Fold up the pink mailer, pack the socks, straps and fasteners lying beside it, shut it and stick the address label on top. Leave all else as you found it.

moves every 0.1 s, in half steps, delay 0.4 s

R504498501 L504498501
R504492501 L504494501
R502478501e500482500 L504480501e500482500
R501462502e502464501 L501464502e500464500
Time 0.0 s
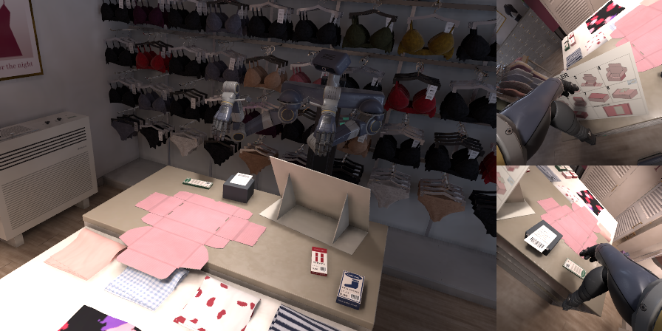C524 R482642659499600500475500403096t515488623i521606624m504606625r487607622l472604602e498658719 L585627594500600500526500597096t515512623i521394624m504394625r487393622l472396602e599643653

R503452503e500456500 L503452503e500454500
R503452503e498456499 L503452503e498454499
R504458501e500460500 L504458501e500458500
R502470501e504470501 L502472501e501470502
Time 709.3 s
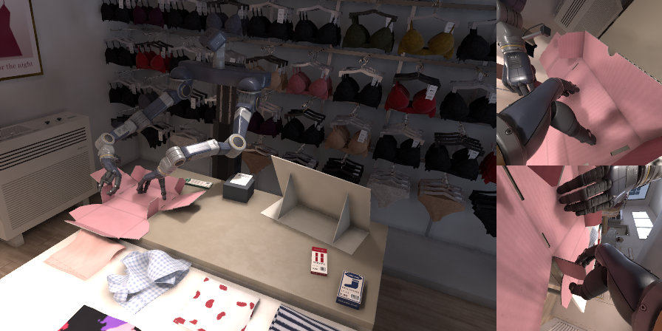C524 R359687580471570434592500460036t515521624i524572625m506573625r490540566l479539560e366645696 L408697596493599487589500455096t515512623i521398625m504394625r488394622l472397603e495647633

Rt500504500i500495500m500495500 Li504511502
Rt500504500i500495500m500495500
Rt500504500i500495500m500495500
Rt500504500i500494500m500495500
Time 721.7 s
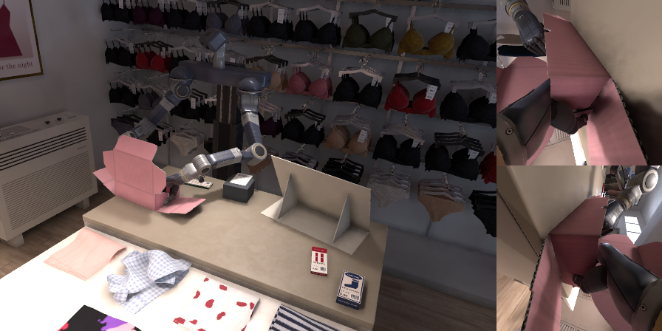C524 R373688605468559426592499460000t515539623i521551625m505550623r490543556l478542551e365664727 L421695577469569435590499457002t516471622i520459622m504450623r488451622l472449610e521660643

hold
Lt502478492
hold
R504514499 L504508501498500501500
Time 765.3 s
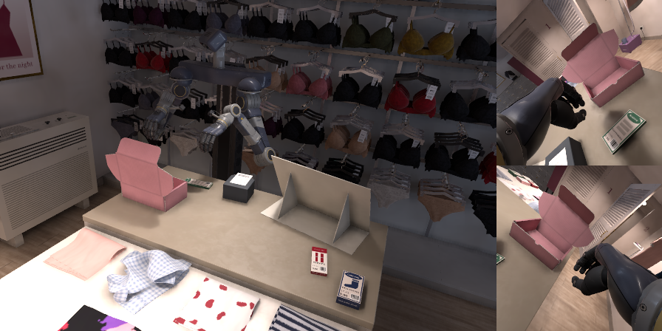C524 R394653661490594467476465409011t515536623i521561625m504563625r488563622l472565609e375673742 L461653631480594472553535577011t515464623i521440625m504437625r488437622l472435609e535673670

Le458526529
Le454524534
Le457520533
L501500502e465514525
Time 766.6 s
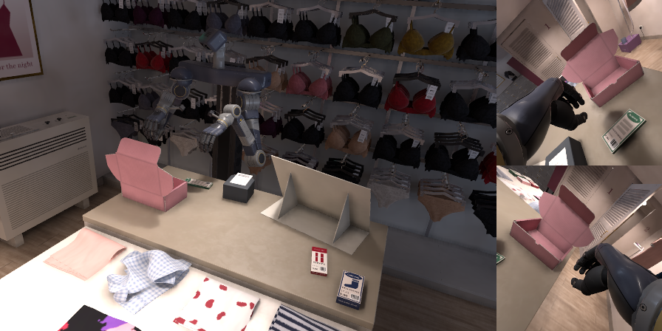C524 R394653661490594467476465409015t515532625i521562625m504562626r488563622l472565609e375673741 L461653631480594472554534577016t515468624i521438625m504437625r488437622l472435609e523680678

Re550516488
Re543512488
Re530508492
hold
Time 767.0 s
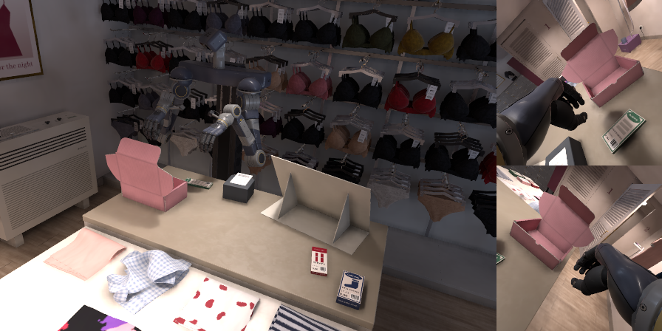C524 R394653661490594467476466409015t515532625i521562625m504562626r488563622l472565609e387679739 L461653631480594472554535577016t515468624i521438625m504437625r488437622l472435609e523680679

hold
hold
R501492502e502494501 L501494502e501494498
R501478502e502480501 L501480502e501478498
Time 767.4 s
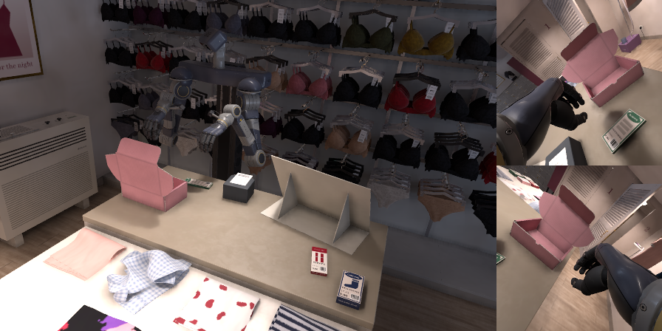C524 R394653661490594467476466409015t515532625i521562625m504562626r488563622l472565609e396681737 L461653631480594472554535577016t515468624i521438625m504437625r488437622l472435609e523680679

R502464501e498464499 L501464502e501464496
R502456501e493456496 L499454502e501456490
R501456502e496458499 L499456502e500456494
R499466502e510466507 L502468501e497466511
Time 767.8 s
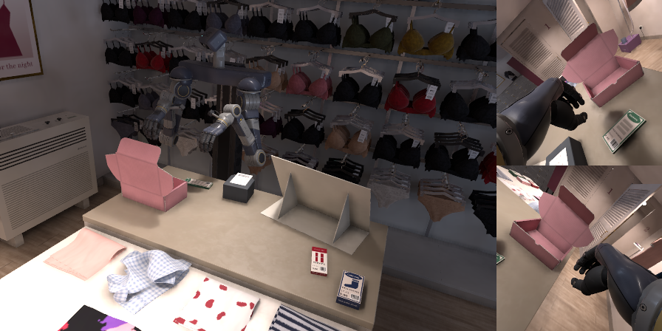C524 R394652661490594467476465409015t515532625i521562625m504562626r488563622l472565609e396681736 L461652631480594472554534577016t515468624i521438625m504437625r488437622l472435609e523680678

R499484502e510482507 L502484501e496484513
Re503496503
hold
hold
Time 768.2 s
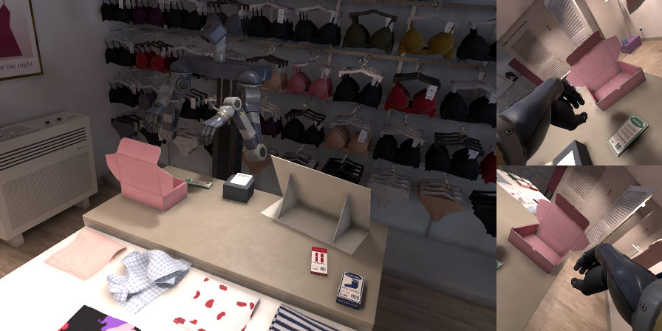C524 R394642661490594467476465409015t515532625i521562625m504562626r488563622l472565609e395672736 L461643631480594472554534577016t515468624i521438625m504437625r488437622l472435609e523671677

hold
B499505500
B495514500
B491526499
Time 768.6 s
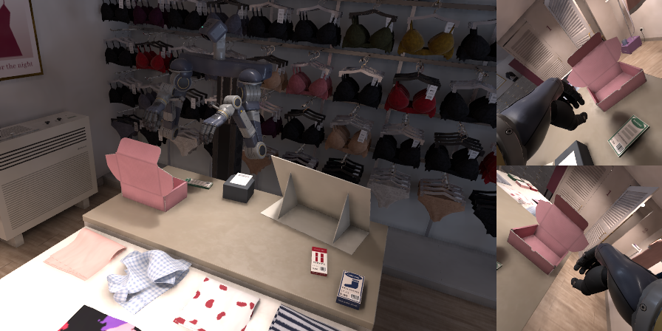C524 R394642661490594467476465409015t515532625i521562625m504562626r488563622l472565609e397670737 L461642631480594472554535577016t515468624i521438625m504437625r488437622l472435609e523669679

L512500502500500500500 B488536499
B485545499
B482552499
B480557498
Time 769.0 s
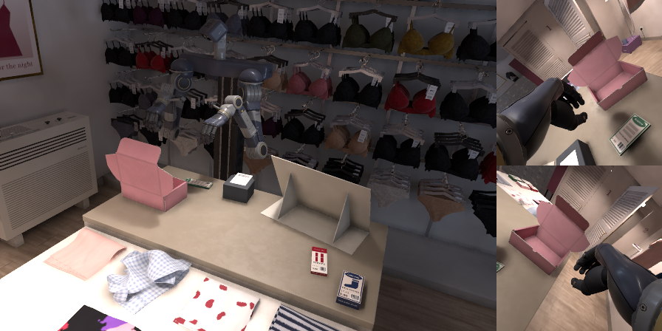C524 R397642660491594467476466409015t515532625i521562625m504562626r488563622l472565609e399670736 L464642630480594472554534577016t515468624i521438625m504437625r488437622l472435609e525669679

B480560498
B479561499
B479560499
B480557498
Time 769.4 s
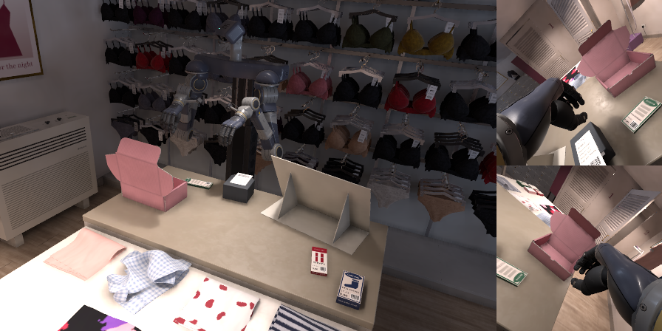C524 R417641658490594467476465409015t515532625i521562625m504562626r488563622l472565609e419670734 L483642628480594472554534577016t515468624i521438625m504437625r488437622l472435609e545669676

B483553498
B485546499
B487537499
B490527499
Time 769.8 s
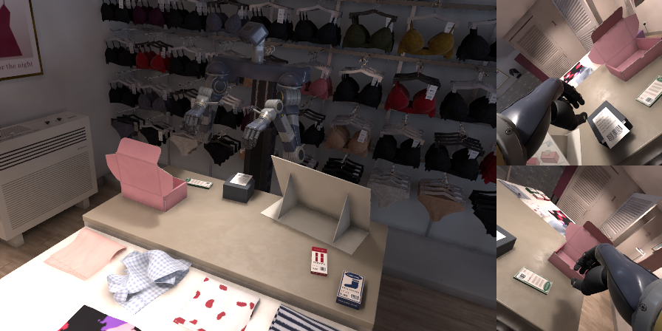C524 R448641656490594467475465409015t515532625i521562625m504562626r488563622l472565609e447670732 L514642625480594472555534576016t515468624i521438625m504437625r488437622l472435609e573669673

B494517500
B498507500
B500504499
B499507498
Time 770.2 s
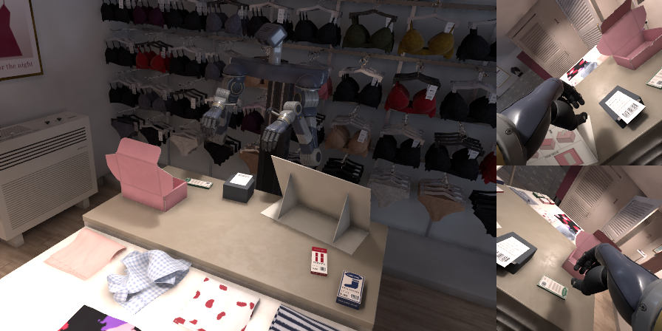C524 R468641653489594467475466409015t515532625i521562625m504562626r488563622l472565609e468670730 L534642622480594472555534576016t515468624i521438625m504437625r488437622l472435609e594669670

B497514496
B496520495
B496526494
B495531492
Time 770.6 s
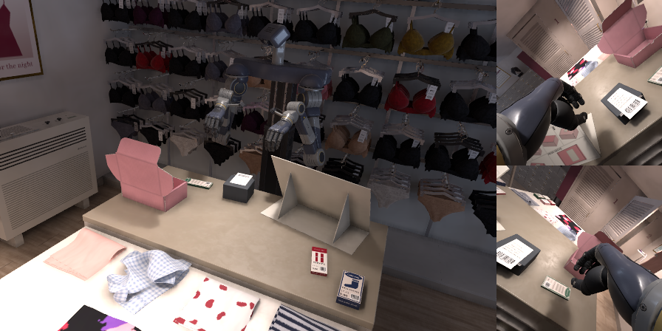C524 R470642653490594467474465410015t515532625i521562625m504562626r488563622l472565609e473670729 L536642622480594472555534576016t515468624i521438625m504437625r488437622l472435609e599669669

B494536490
B493540489
B492544488
B491549487
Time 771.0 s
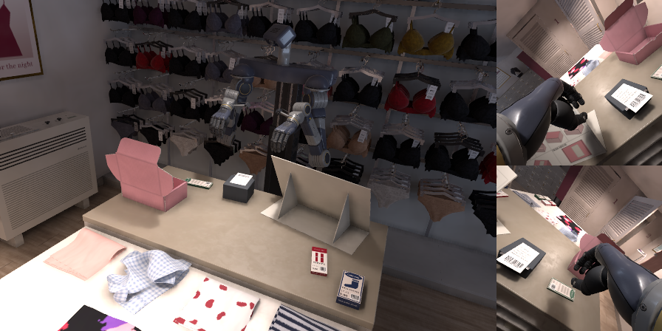C524 R479641652489594467473465410015t515532625i521562625m504562626r488563622l472565609e481670728 L544642620480594472556534575016t515468624i521438625m504437625r488437622l472435609e606669666

R506498502 B491553486
B491557486
B490560485
B490563483
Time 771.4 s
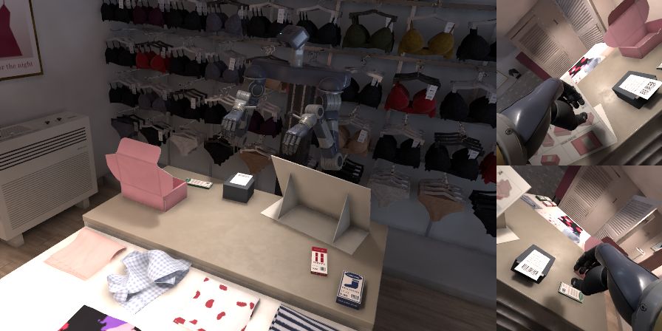C524 R493642649488594468470465411015t515532625i521562625m504562626r488563622l472565609e498670725 L558642615479594473559534573016t515468624i521438625m504437625r488437622l472435609e621669659

B489565482
B489567482
B489569482
B489570482
